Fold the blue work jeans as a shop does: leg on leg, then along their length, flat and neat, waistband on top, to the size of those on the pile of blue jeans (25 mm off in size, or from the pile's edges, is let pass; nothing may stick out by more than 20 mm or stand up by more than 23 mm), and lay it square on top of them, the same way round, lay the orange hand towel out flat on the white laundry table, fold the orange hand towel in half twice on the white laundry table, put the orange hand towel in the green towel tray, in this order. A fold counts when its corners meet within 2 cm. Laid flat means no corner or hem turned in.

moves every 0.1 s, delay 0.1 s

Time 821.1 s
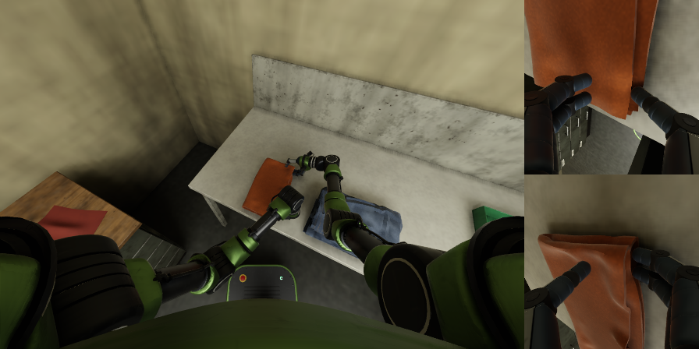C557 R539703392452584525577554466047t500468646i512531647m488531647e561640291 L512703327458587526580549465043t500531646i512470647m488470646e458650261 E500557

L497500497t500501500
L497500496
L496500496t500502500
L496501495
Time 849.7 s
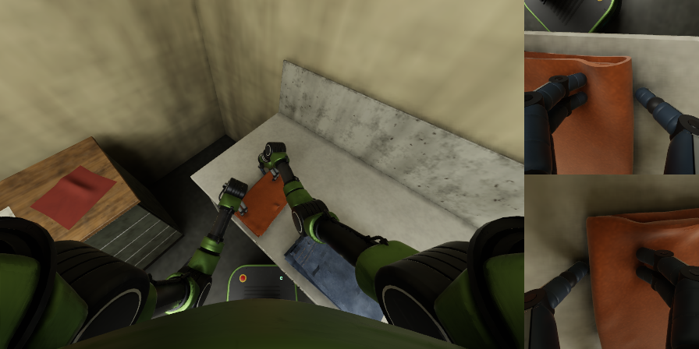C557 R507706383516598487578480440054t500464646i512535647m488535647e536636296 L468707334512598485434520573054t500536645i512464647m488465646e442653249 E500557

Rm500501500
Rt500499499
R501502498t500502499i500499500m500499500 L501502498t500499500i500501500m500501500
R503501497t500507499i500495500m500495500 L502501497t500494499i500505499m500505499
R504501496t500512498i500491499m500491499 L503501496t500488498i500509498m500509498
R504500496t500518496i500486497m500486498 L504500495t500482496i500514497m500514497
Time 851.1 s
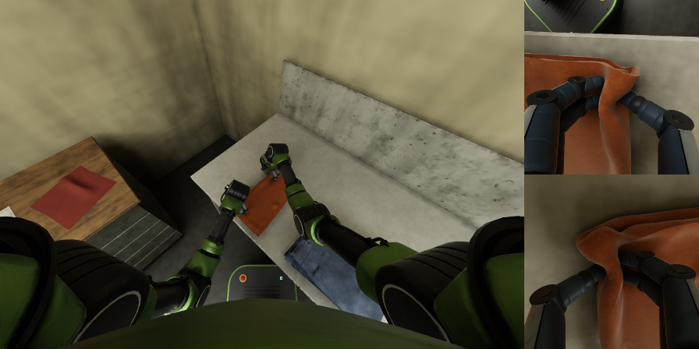C557 R510706381516598487577480440012t500487642i512515644m488516644e537638294 L471707332512598485434520573012t500513642i512485644m488485644e441653248 E500557

R503501496t500511496m500490497 L502500496t500489496i500509498
Rt500511496i500490497 L502501497i500509498m500510497
R502502497t500512495m500490497 Lt500488496
Li500510497m500510497
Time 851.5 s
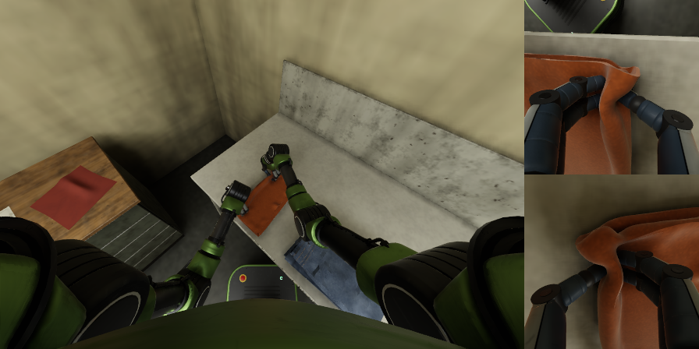C557 R511706381516598487577480440010t500487642i512514644m488515644e538639293 L471707331512598485434520573010t500513642i512486644m488486645e441654247 E500557

hold
R501502498i500490497m500490497 Lt500487495m500511497
hold
Li500511497m500511496
R501503498
Rt500513495 Lm500511496
R501502498 Li500511496
Lt500486494m500512496
Rm500489497
hold
Rm500489496
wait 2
R501501498 L500500498
R501499498 L501498498
R502496497 L501495497
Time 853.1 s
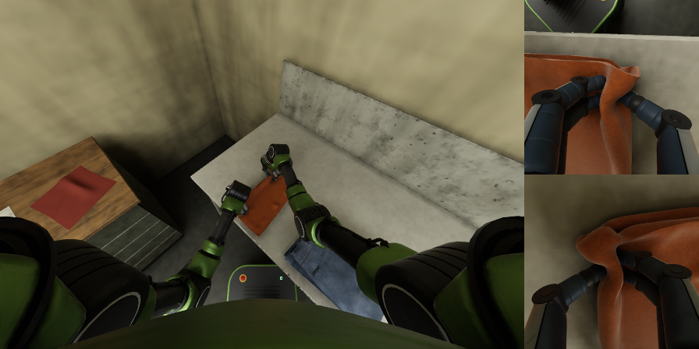C557 R511706381516598487578480440009t500488643i512513645m488514645e538639293 L472707331513598485434520573010t500513643i512486645m488486645e441654247 E500557

R503493496i500489496 L502492497
R504490496 L503489496
R505487496 L504487496
R506484495501501501500 L505484495
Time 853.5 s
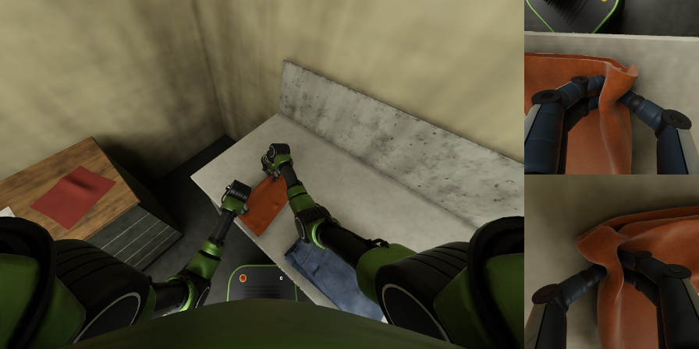C557 R511704380516598487578480440009t500488643i512513645m488514645e538639292 L472705330512598485434520573009t500513643i512486645m488487645e441653246 E500557

R507483494m500489496 L507482494501500500500
R509483492501500502500 L508482492502500501500
R510483491501500502500 L509482491503500501500
R510482491502500503500 L510483490504500501500
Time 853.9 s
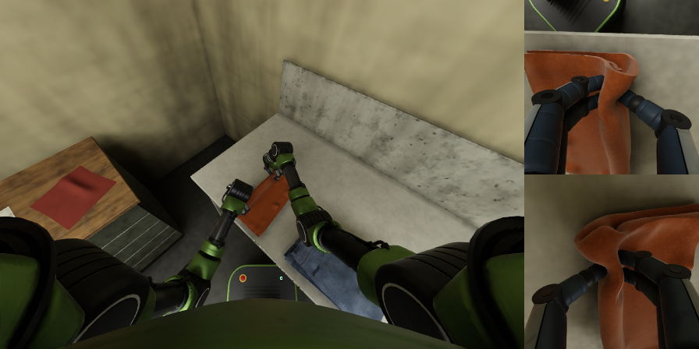C557 R513699378515598488577481440009t500488643i512513645m488514645e540641289 L474699328512598486434519573009t500513643i512486645m488487645e441653246 E500557

R511483491502500503500 L510482490504500500500
R511482491502500503500 L511482490504500500500
R511483491502500502500 L511482491503500500500
R510483491502500502500 L511483491503500501500
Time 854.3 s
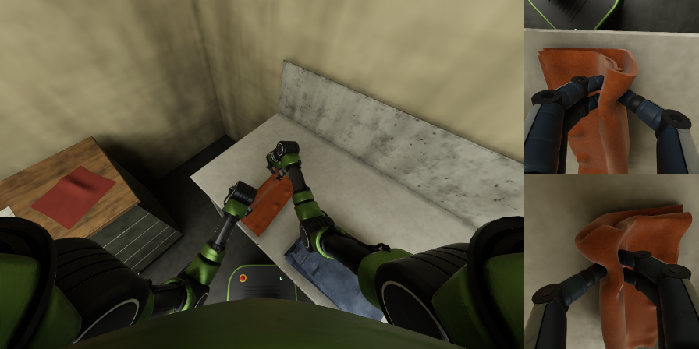C557 R517694375511599490578485439009t500488643i512513645m488514645e542644285 L477694326512599490434515574009t500513643i512487645m488487645e440654244 E500557

R510483491t500514494 L511484491503500501500i500511496
R510483490501500502500 L511484491503500501500
R511483490501500502500 L511484491503500501500
R511483490502500503500 L511483491503500501500
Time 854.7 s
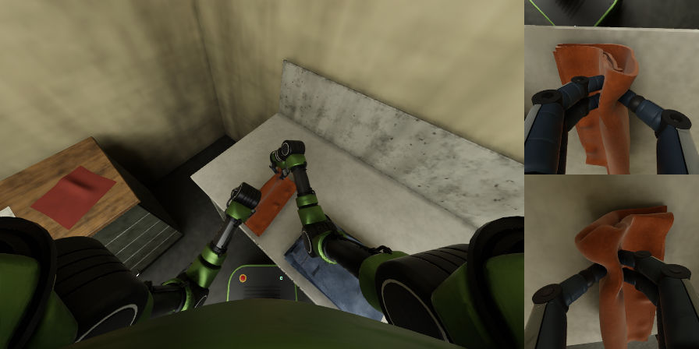C557 R520688373509599492578488439009t500488643i512513645m488514645e544645281 L481688323511599494434512574009t500513643i512487645m488487645e440653244 E500557

R512483490 L511483491503499501500
R512482491502500502500 L511482491503499501500
R511483490502500502500 L510482491503500501500
R511483490501500503500 L510482490503500501500
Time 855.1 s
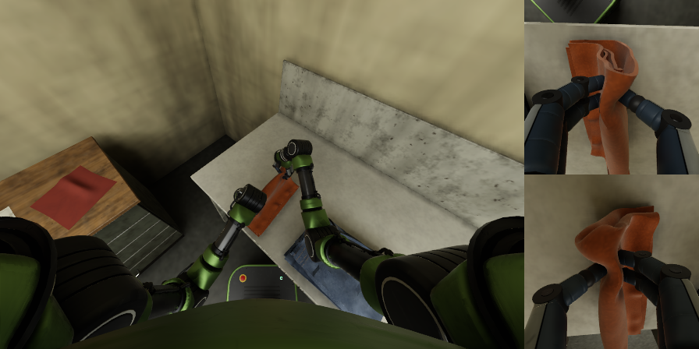C557 R524683370507600494579491439009t500488643i512513645m488514645e546647278 L484683321509600497433508574009t500513643i512487645m488487645e440653244 E500557

R510482490501500503500 L510483490503500501500
R511482490501500502500 L510483490503500501500
R511482489502500502500 L510483490503500501500
R511483490502500502500 L510482491503500501500
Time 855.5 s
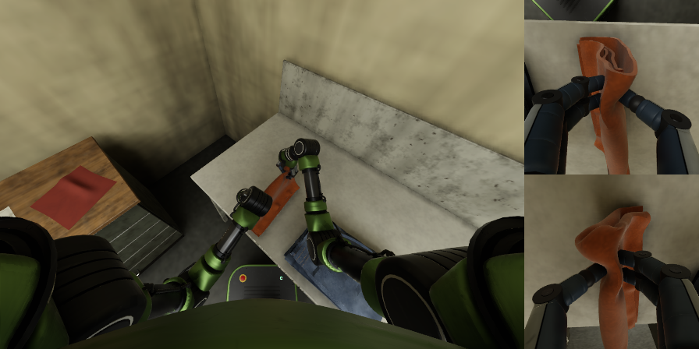C557 R527677367504600496579495439009t500488643i512513645m488514645e547648276 L487678318508600501433505574009t500513643i512487645m488487645e440654245 E500557

R510483491502500502500 L510483491503500501500
R509484492501500502500 L510484491
R508486492501500502500 L508486492502500501500
R508488493 L507488493
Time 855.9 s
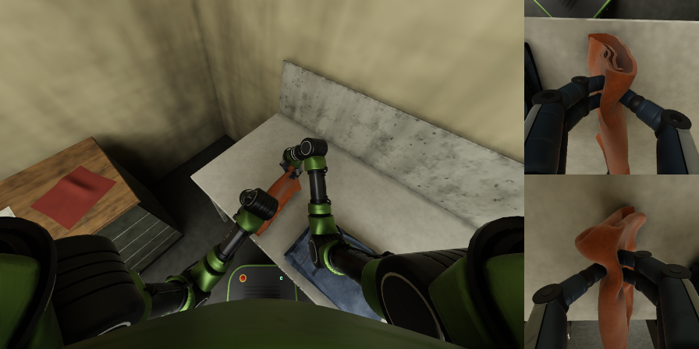C557 R530672364501600498579498439009t500488643i512513645m488514645e549649274 L490672315507600504433502574009t500513643i512487645m488487645e441654246 E500557

R506489494501500501500m500488496 L506490494502499500500
R504491496 L505493495
R503493497 L503495496501500500500
L502496497
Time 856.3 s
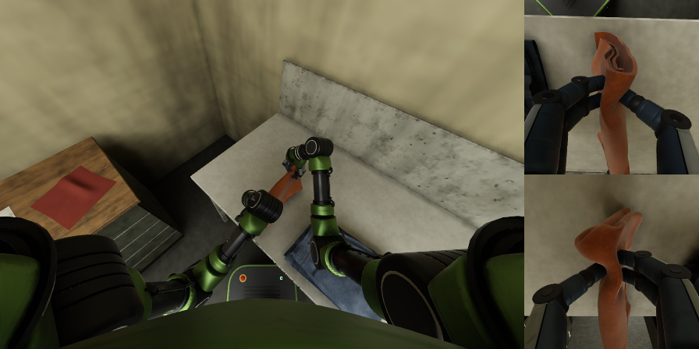C557 R532668362500600499579500439009t500488643i512513645m488514645e549649273 L493669313507600506433500574009t500513643i512487645m488487645e442653247 E500557

hold
L500499499501500500500
hold
hold
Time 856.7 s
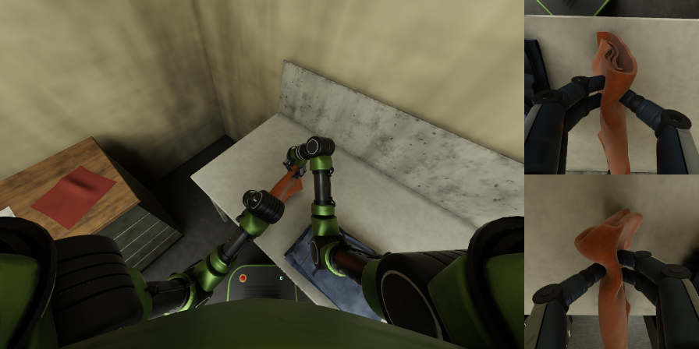C557 R533668362500600499579500439009t500488643i512513645m488514645e550649273 L493668313507600506433500574009t500513643i512487645m488487645e443653247 E500557

hold
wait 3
R501497498501501501500 L500498500
R503496497501502501500 L500496500501502501500
R507494496501504501500 L501494501502503501500
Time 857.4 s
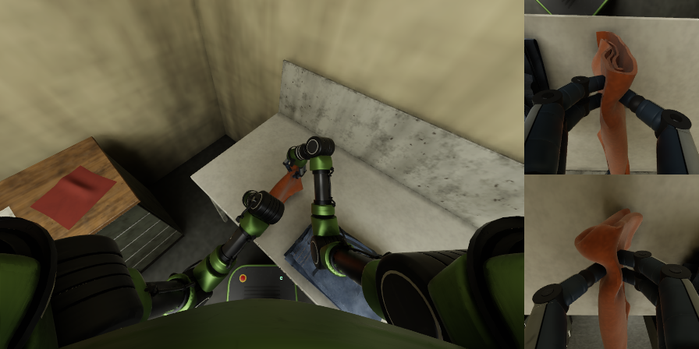C557 R533667362500600499579500439009t500488643i512513645m488514645e550649273 L493668313507600507433500574009t500513643i512487645m488487645e442653247 E500557

R510492495500505500500 L502493502502505501500
R513490494500507500500 L502491504503506500500
R515488493500508500500 L502490505503508501500
R518486492500510500500 L503488506504510501500
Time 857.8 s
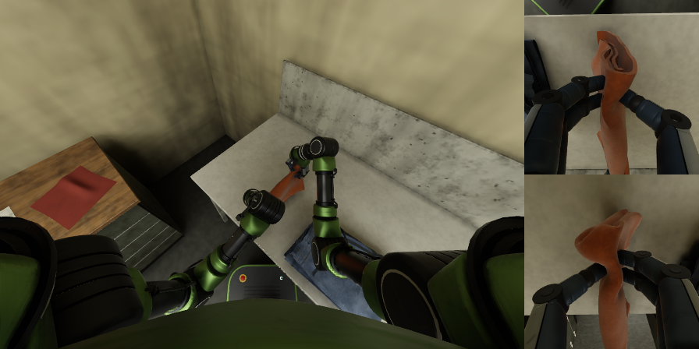C557 R536665361499600500576500435009t500488643i512513645m488514645e550649272 L494666314506599508436498577009t500513643i512487645m488487645e443653247 E500557

R521484491500511500500 L503486507504511501500
R522483489500512500500 L504484509504512502500
R523483488500512500500 L505483510504512502500
R522483488500513500500 L506482510503512502500
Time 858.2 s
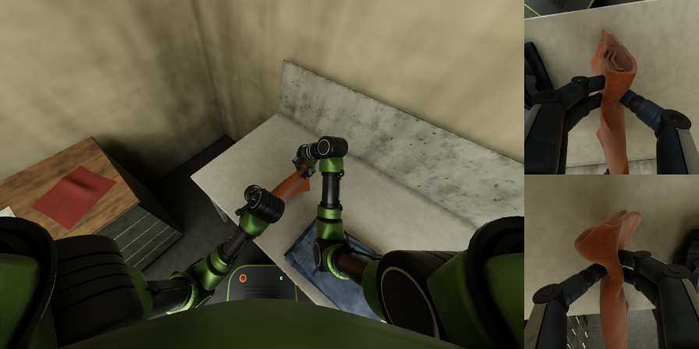C557 R542661358499600500568501426009t500488643i512512645m488514645e552650270 L495662317506599511446494584009t500513643i512487645m488487646e444653248 E500557

R522483488500513499500 L506482510503512502500
R522483487500513499500 L506482510502513502500t500486494
R521483486500513499500 L506482511501513502500
R520482486500513500500 L507482511501513502500m500512495
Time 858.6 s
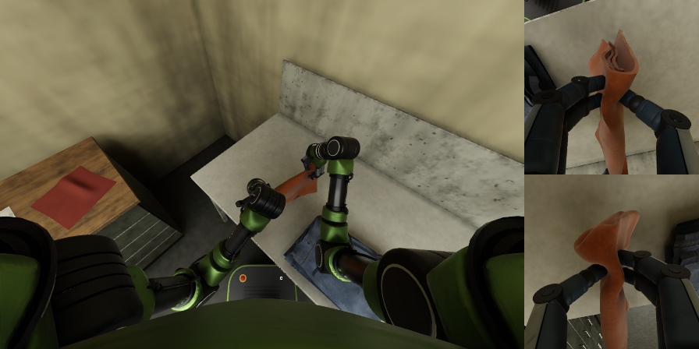C557 R550655355499600500557501418008t500488643i512512645m488514646e553650269 L497657320505599514458490590009t500512643i512487645m488487646e447653251 E500557

R520482486500513500500 L508482512500513502500i500511496
R520482486500513500500 L508482512500513502500
R520482486499513500500 L508482512499513503500
R519482486499513500500 L508482512498513503500
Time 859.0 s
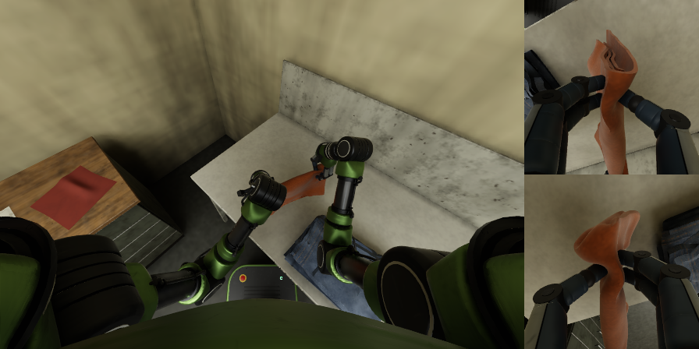C557 R557650350499600501544501410008t500488643i512512645m488514646e554650268 L499651324505599513472489595008t500512643i512487645m488487646e452652256 E500557

R518482486500513500500 L508483512498513503500
R517483486500513500500 L508483512497512502500
R516484487500512500500i500489496 L509484513497512502500
R515484487500512499500 L510483513496512503500
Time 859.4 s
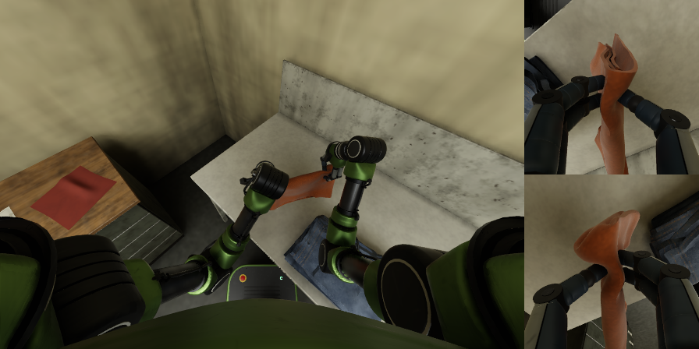C557 R563644346499600500531501405008t500488643i512512645m488514646e556650268 L502646328503599510486491599008t500512643i512487645m488487646e457650262 E500557

R515484487500512499500t500514494 L510484513496512503500
R514485487500511499500 L509485511496511503500
R512486488500510500500 L508486509497510502500
R509488489500509500500 L507488507497509501500
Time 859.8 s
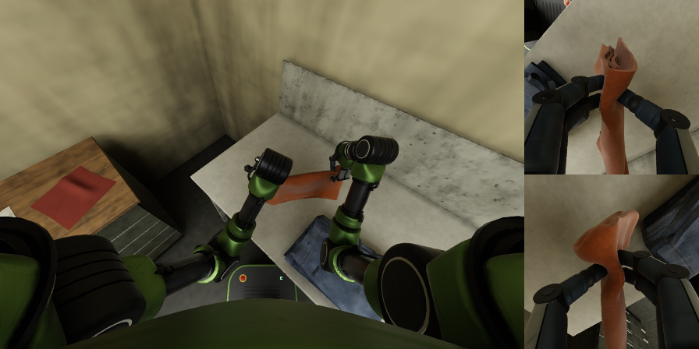C557 R568640342499600501518501402008t500488643i512512645m488514646e557650269 L505641332501600505499495600008t500512643i512486645m488487646e463647269 E500557

R507490491499508500500 L505489506498507501500
R505492493499506500500m500487495 L504491504498506501500
R503493495 L502493503
R502495497500502500500 L501496501499503500500
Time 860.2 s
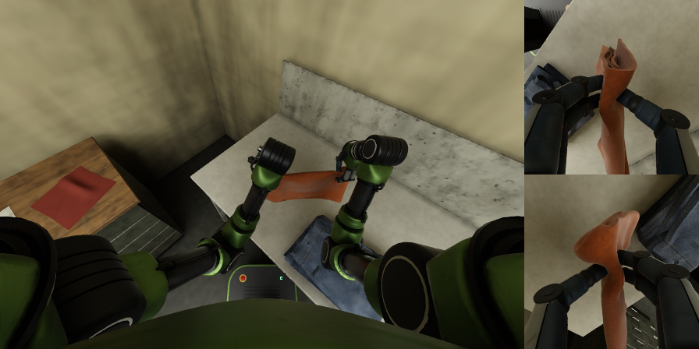C557 R571636339499600500509500400008t500488643i512512645m488514646e558649270 L507637335499600502508498600008t500511643i512486645m488487646e466645274 E500557

hold
L499499499
R499499498
hold
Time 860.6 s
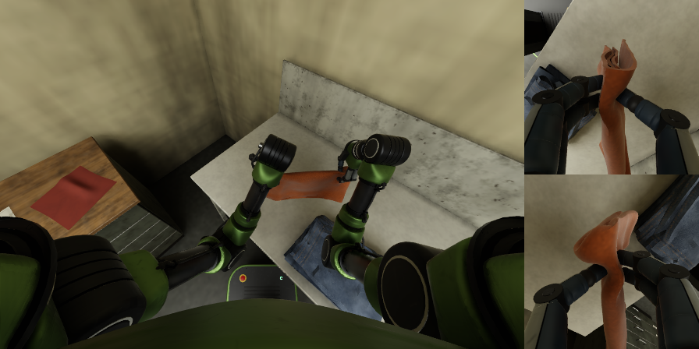C557 R571635338499600500507500400008t500488643i512512645m488514646e558649270 L508636335499600501511499599008t500511643i512486645m488487646e467644275 E500557

hold
hold
hold
hold
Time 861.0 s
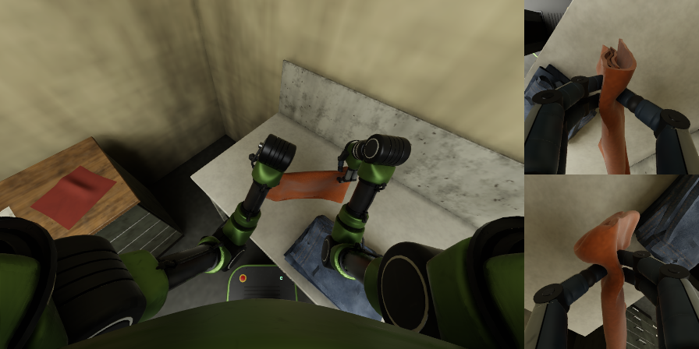C557 R571636338499600500507500400008t500488643i512512645m488514646e558649270 L508636335499600501511499599008t500511643i512486645m488487646e467644275 E500557

hold
hold
hold
hold
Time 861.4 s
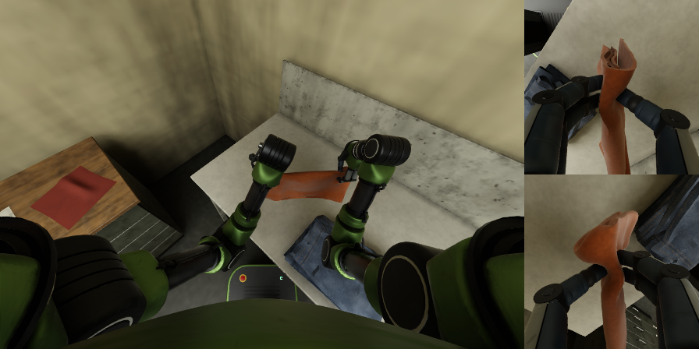C557 R571636338499600500507500400008t500488643i512512645m488514646e558649270 L508636335499600501511499599008t500511643i512486645m488487646e467644275 E500557

B496496492
B489488478
B480479462
B472471449
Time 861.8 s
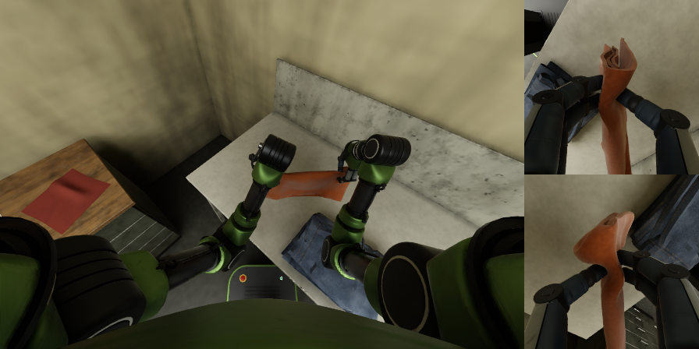C557 R572635337500600500507500400008t500488643i512512645m488514646e559649270 L509637334500600500511500599008t500511643i512486645m488487646e468644274 E500557

B466465438
B463462431
L500499499500500501500 B462462429
B463463432
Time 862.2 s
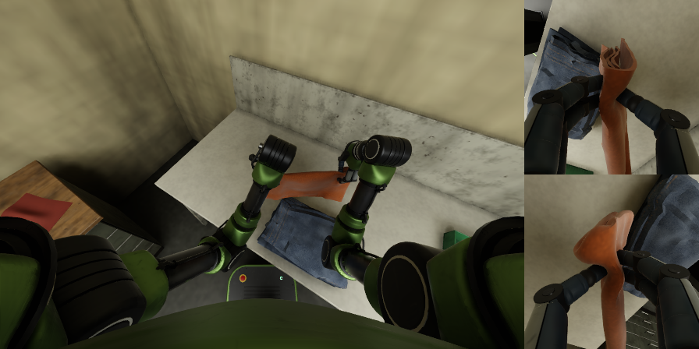C557 R571636338499600500507500400008t500489643i512512645m488514646e554649273 L508636335499600501511499599008t500511643i512486645m488487646e463644276 E500557

B467467438
B473473449
B481480463
R496499501500501499500 B489489480
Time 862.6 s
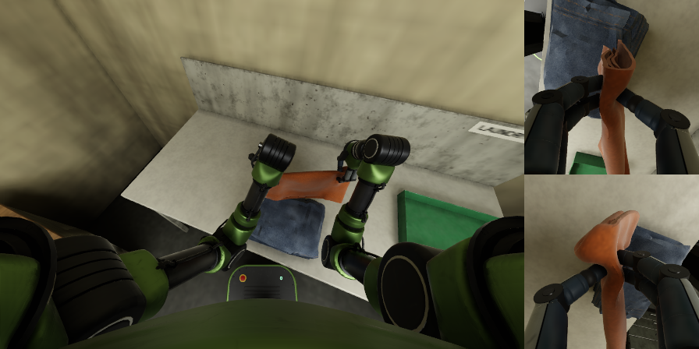C557 R570636339498600500507500400008t500489643i512512645m488514646e555649273 L507636336498600501510499599008t500511643i512486645m488487646e464644277 E500557

L496500501 B496494490
R496499502 B498488487
B496476474
B492464460
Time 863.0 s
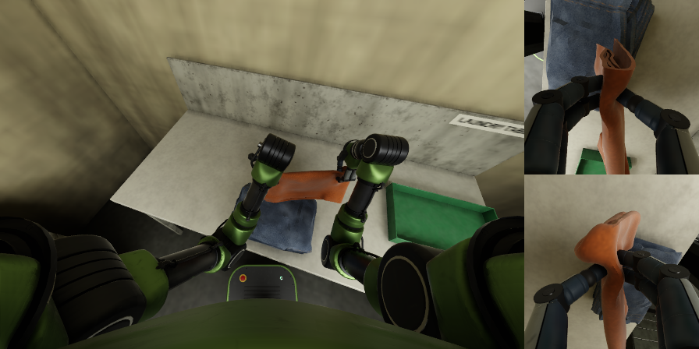C557 R572635338500600500507500400007t500489643i512512645m488514646e559649271 L508637335499600500510500599008t500511643i512486645m488487646e468644275 E500557

B489454449
B486446441
B485443438
B486444438
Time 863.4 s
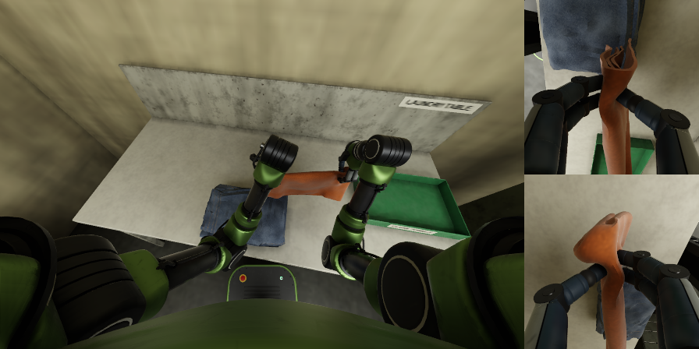C557 R572636338499600500507500400007t500489643i512512645m488514646e553649272 L508636335498600501511499599008t500511643i512486645m488487646e463644275 E500557

B487449442
B489456449
B491465459
B494475472
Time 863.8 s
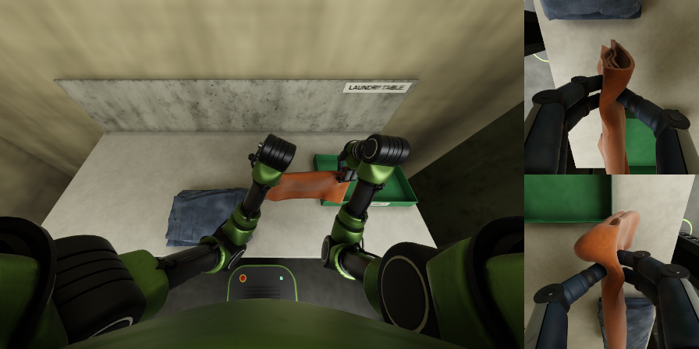C557 R570636338499600500507500400007t500489643i512512645m488514646e554649272 L507636335498600501510499599008t500511643i512486645m488487646e463644275 E500557

B497488487
B500494497
B502490500
B502480500
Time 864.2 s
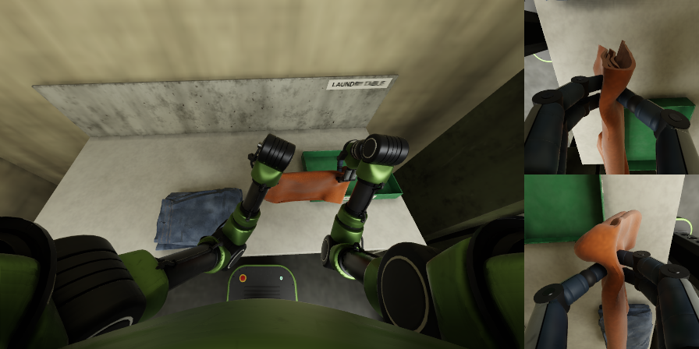C557 R570635339499600500507500400007t500489643i512512645m488514646e557649271 L507636336499600501510499599008t500511643i512486645m488487646e466644276 E500557

B502470500
B503461500
B504454500
B504448500
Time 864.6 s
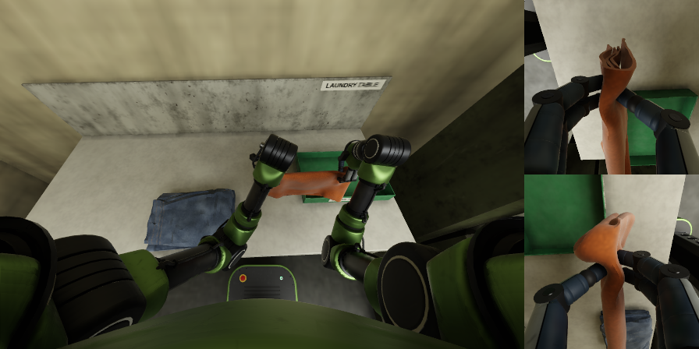C557 R572635338499600500507500400007t500489643i512512645m488514646e557649270 L509636335499600501511499599008t500511643i512486645m488487646e466644275 E500557

B504444501
B505440501
B505438500
B505437500
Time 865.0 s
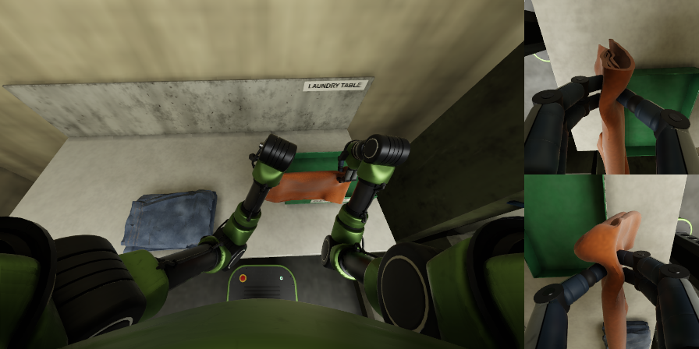C557 R572635338499600500507500400007t500489643i512512645m488514646e555649270 L508636335499600501511499599008t500511643i512486645m488487646e465644275 E500557

B505438500
B505439500
B505443500
B504448500
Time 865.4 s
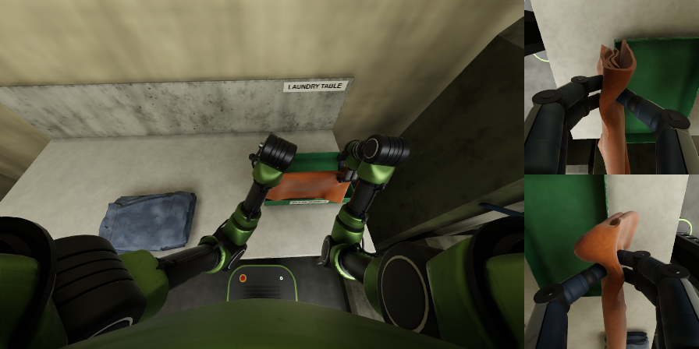C557 R571636338499600500507500400007t500489643i512512645m488514646e554649270 L508636335498600501511499599008t500511643i512486645m488487646e464644275 E500557

B503455500
B503462500
B503470500
B502479500
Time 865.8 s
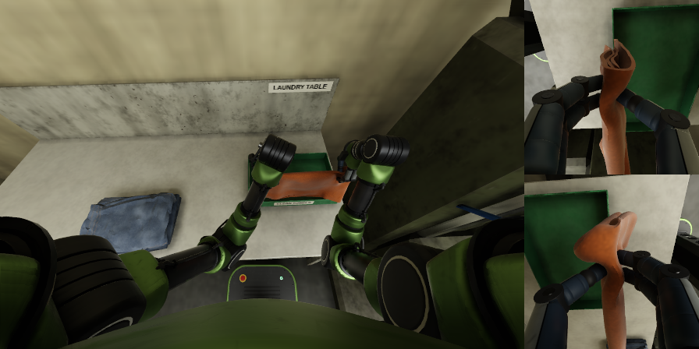C557 R571635338499600500507500400007t500489643i512512645m488514646e555649270 L507636335498600501510499599008t500511643i512486645m488487646e464644275 E500557

B501488500
hold
hold
hold
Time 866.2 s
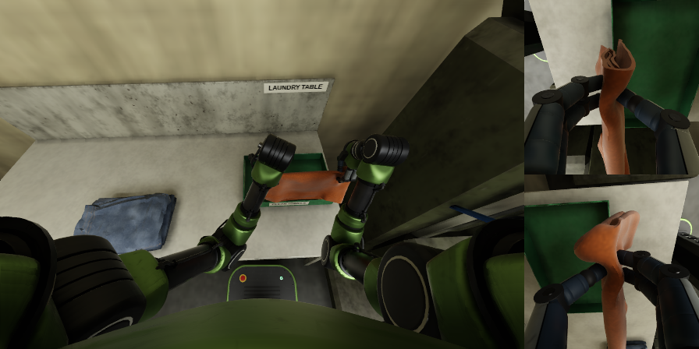C557 R570635338499600500507500400007t500489643i512512645m488514646e557649270 L507636335498600501510500599008t500511643i512486645m488487646e466644275 E500557

hold
hold
R501500499
hold
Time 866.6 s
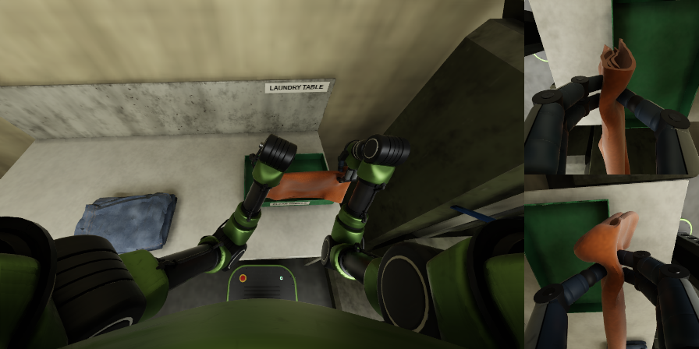C557 R571635338499600500507500400007t500489643i512512645m488514646e558649270 L508636335499600501511499599008t500511643i512486645m488487646e468644275 E500557

hold
hold
hold
hold
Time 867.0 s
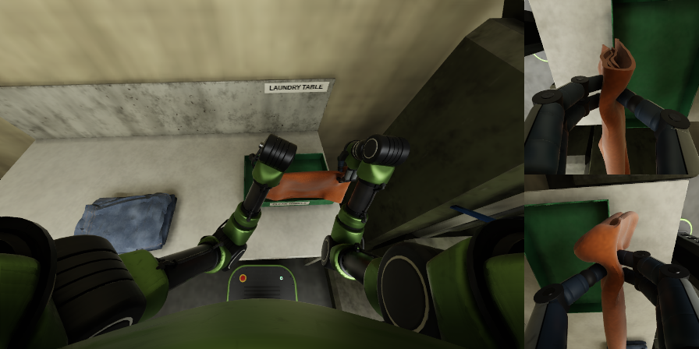C557 R571635338499600500507500400007t500489643i512512645m488514646e558649270 L508636335499600501511499599008t500511643i512486645m488487646e467644275 E500557

hold
hold
hold
hold
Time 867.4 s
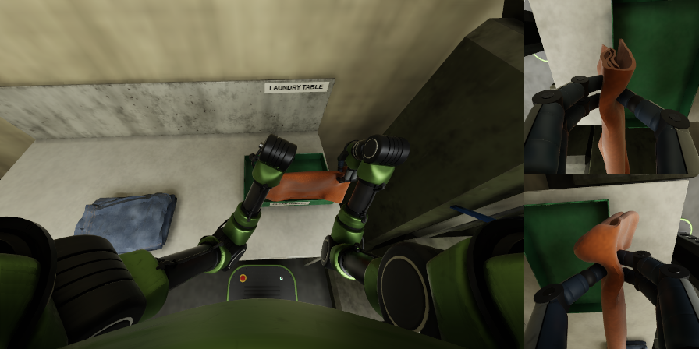C557 R571636338499600500507500400007t500489643i512512645m488514646e558649270 L508636335499600501511499599008t500511643i512486645m488487646e467644275 E500557

hold
hold
hold
hold
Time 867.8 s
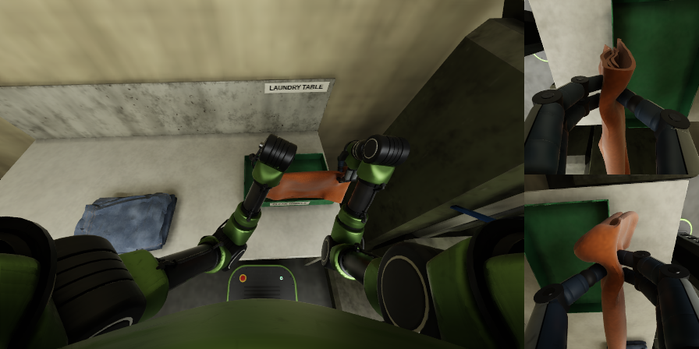C557 R571635338499600500507500400007t500489643i512512645m488514646e558649270 L508636335499600501511499599008t500511643i512486645m488487646e467644275 E500557

hold
hold
hold
hold
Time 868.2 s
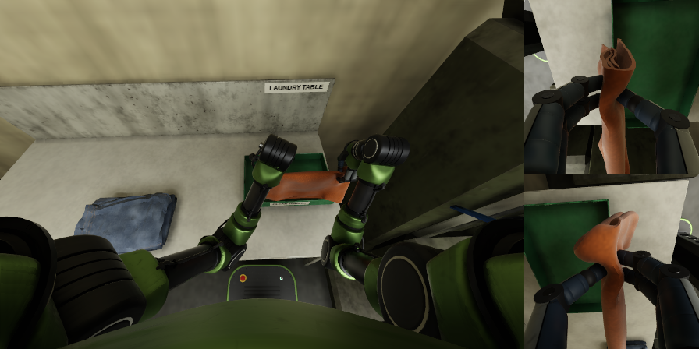C557 R571635338499600500507500400007t500489643i512512645m488514646e558649270 L508636335499600501511499599008t500511643i512486645m488487646e467644275 E500557

hold
hold
hold
hold
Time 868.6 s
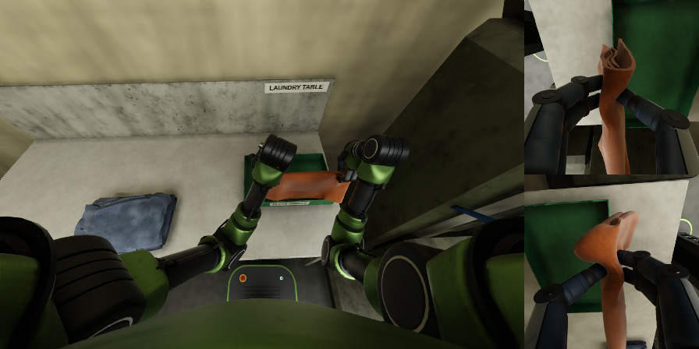C557 R571635338499600500507500400007t500489643i512512645m488514646e558649270 L508636335499600501511499599008t500511643i512486645m488487646e467644275 E500557

hold
R499500500 L498500500
R499501502 L498501501
R498502504 L498503502
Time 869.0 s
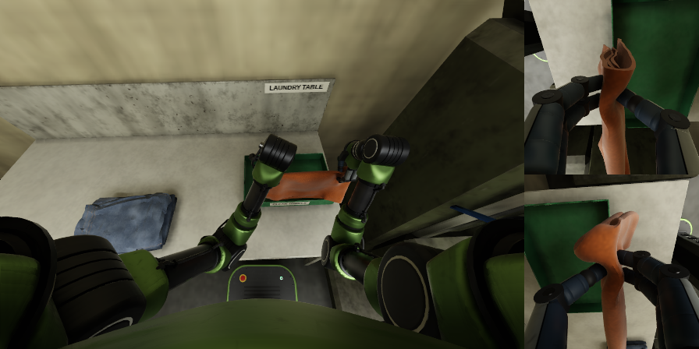C557 R571636338499600500507500400007t500489643i512512645m488514646e558649270 L508637335499600501511499599008t500511643i512486645m488487646e467644275 E500557

R497503505500499500500 L498504504500500500500
R497504507 L497506505500499500500
R496506509 L496507507
R496508511 L495508508
